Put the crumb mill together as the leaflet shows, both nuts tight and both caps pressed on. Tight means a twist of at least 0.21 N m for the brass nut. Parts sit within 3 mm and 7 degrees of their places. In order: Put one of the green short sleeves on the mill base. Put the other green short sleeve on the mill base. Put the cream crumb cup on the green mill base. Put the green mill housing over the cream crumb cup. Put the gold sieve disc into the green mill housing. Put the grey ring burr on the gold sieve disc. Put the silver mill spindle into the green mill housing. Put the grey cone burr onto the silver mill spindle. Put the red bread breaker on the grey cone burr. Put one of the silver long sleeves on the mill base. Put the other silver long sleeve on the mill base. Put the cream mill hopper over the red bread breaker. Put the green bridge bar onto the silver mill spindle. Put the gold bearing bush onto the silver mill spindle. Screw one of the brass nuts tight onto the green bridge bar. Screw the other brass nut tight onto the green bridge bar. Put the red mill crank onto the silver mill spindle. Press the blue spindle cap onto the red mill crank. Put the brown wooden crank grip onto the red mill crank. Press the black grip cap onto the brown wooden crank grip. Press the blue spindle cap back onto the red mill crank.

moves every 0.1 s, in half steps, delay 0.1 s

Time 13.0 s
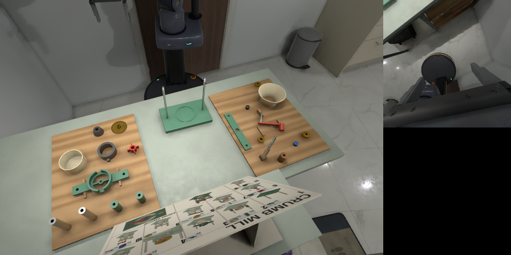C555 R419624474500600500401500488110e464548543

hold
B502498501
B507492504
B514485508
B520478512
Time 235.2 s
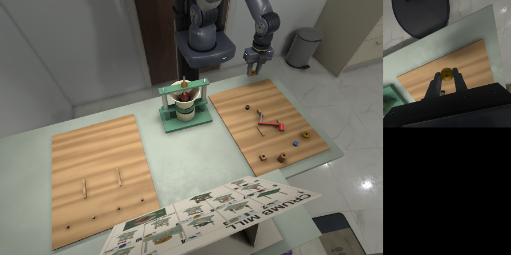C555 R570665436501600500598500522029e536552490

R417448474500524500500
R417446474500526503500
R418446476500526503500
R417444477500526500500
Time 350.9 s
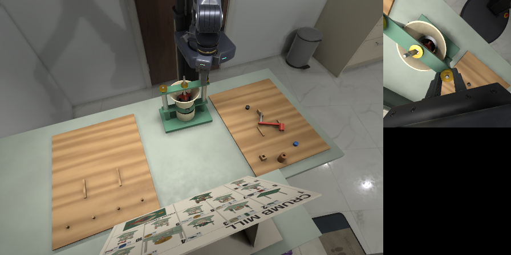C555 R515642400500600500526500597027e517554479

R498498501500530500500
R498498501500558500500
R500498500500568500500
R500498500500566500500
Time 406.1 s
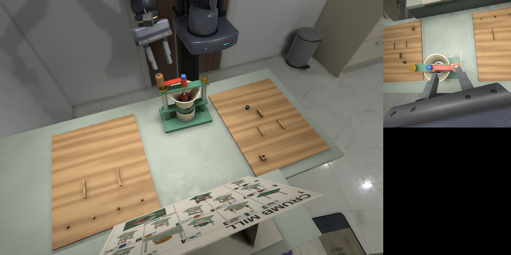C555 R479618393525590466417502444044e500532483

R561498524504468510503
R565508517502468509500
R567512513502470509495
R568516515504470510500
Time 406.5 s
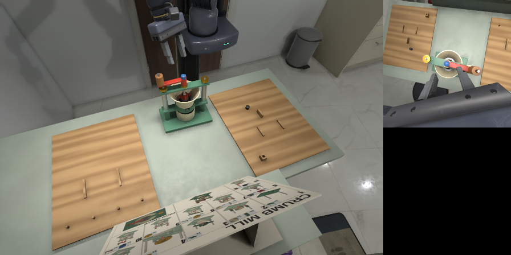C555 R492617398526593473434497425047e505530486

R570514516504468510496
R570510516502468509500
R570510516501468510500
R570514514501466510500
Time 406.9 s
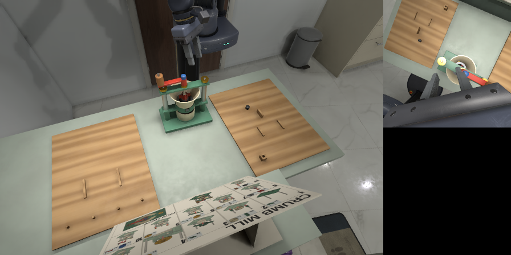C555 R508621401524595481454494412041e511529487

R569516512501466510500
R566526512502468509503
R563536509501468507500
R561550506501468507497
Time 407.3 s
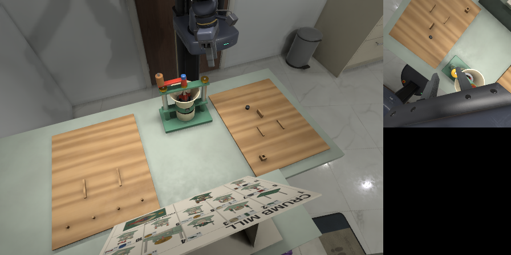C555 R523625404520597488478492403042e516529486

R559558504502468509494
R562562502502468511500
R561560500501468510500
R562560502502468509500
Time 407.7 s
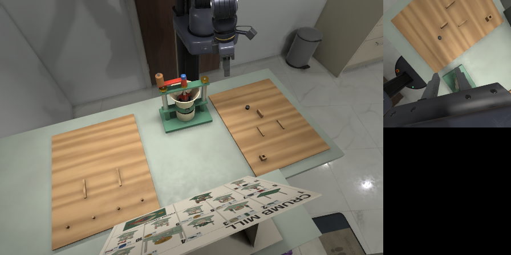C555 R537637405515599494503493400038e521532479

R561562500502468509500
R560562499501468510503
R558562497499470508500
R554562498499472508500
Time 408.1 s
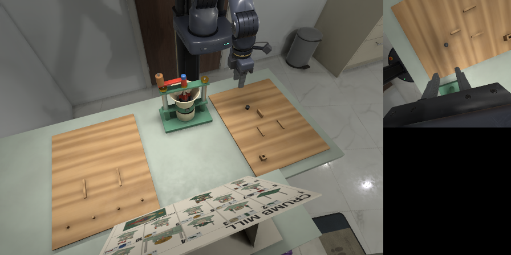C555 R552653405507600498531496405041e532540466

R547562499499476508495
R538564501500480506500
R528566499500484503500
R523564499500488503500
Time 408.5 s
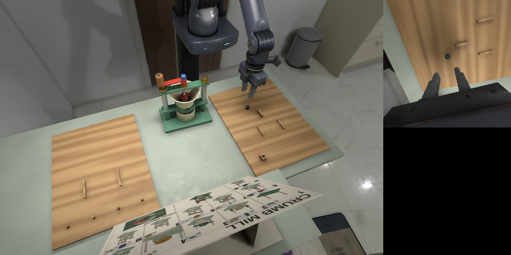C555 R561666404502600499546498411036e539547460

R518554500500488503500
R513534500500492503500
R506516500
hold
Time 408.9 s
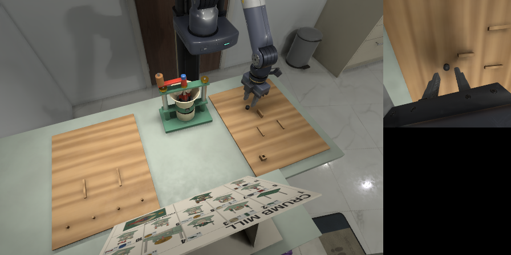C555 R566678404500600500554500416036e544554454

hold
hold
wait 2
R497498503500498500500
hold
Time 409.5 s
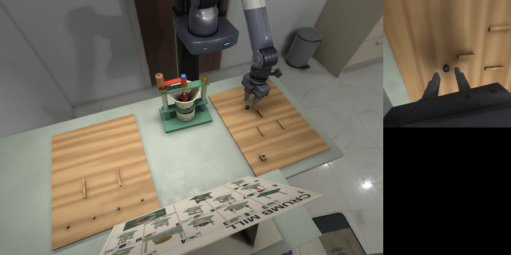C555 R566678404500600500554500416036e545555454

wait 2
R498500501
R498504501500500500503
R500512503
R500518503499500498493
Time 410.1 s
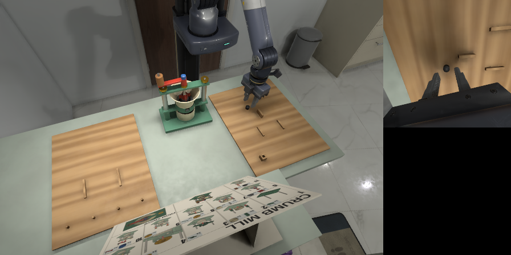C555 R566679404500600500554500416039e545555454

R500522503
R500526503500502500492
R500524503
R498520501
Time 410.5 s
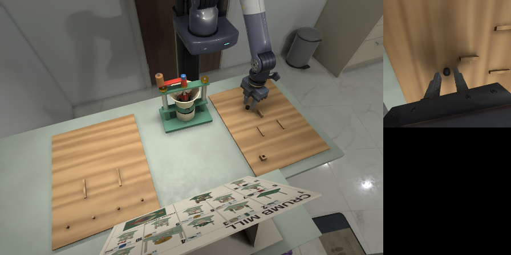C555 R566684404500600500554500416031e546558452

R496514501
hold
R498500501
hold
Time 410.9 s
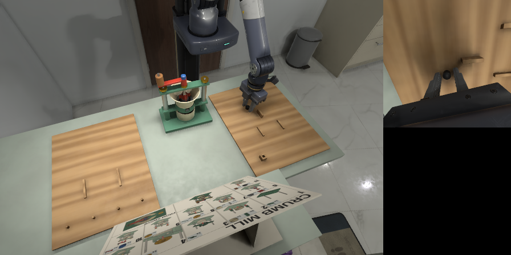C555 R566687404500600500554500416031e546560450

hold
hold
R498498501502500499469
hold
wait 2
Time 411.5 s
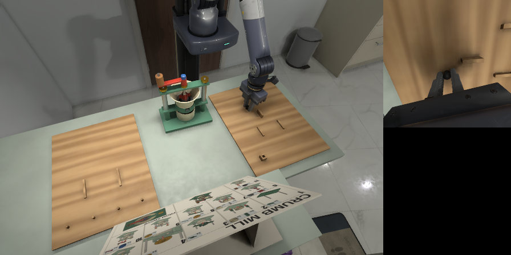C555 R566687404500600500554500416018e546560450

hold
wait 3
R498494501
R498488501
R498472501
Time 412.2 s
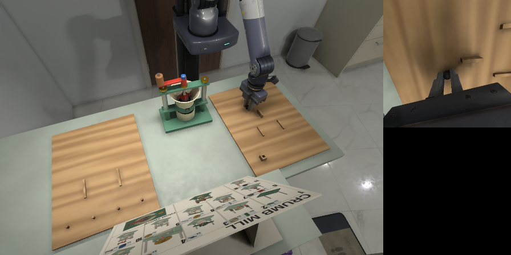C555 R566686404500600500554500416017e546560451

R494456500500498503500
R487440498
R479428497501498502500
R466420495501496502500
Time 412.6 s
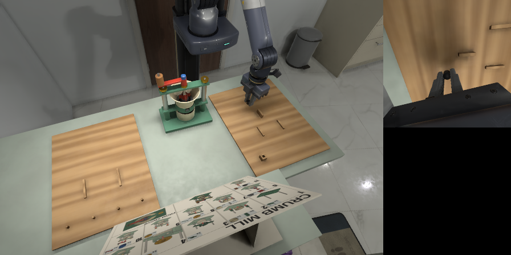C555 R564674403499600501555501416017e543552456

R458414491500496500500
R455410491500496500500
R454408492500496500500
R454408492500496500500
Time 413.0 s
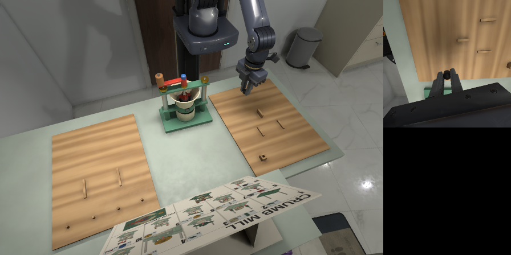C555 R554654401499600500557501418017e535543464

R454412492501494502500
R447420490501494502500
R437426488500494500500
R426434485500492500500
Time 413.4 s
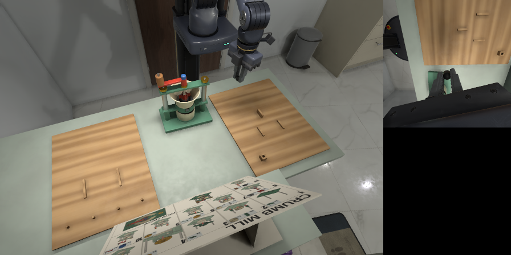C555 R545638399499600501561501420017e529538470

R419440486500492500500
R416444485500492500500
R416444488501492502500
R416446488501490502500
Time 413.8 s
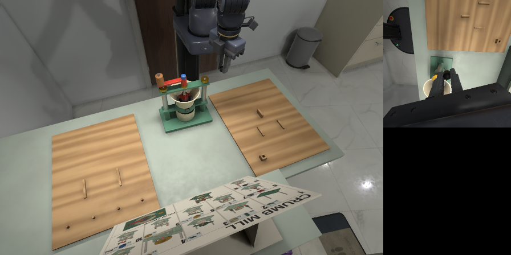C555 R527625396499600500565501424017e522535474

R417452487498490501500
R417462487500492500500
R420474487500492500500
R423488487502490499500
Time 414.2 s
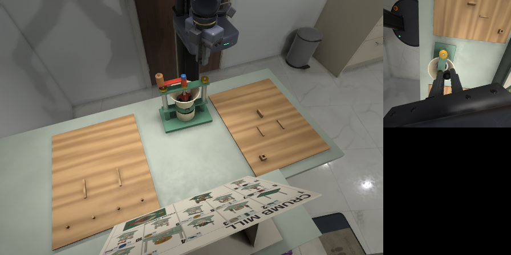C555 R509615393499600501571501429017e515534474

R423498487502490499500
R420504484500490497500
R420504484500490497500
R422504486500490497500
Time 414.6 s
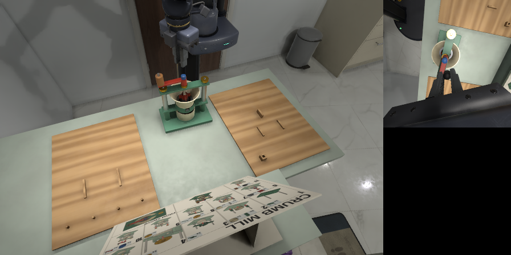C555 R491615389501600502576500435017e508537470

R424506489502490499500
R437508491500490500500
R455512494500492500500
R476514500
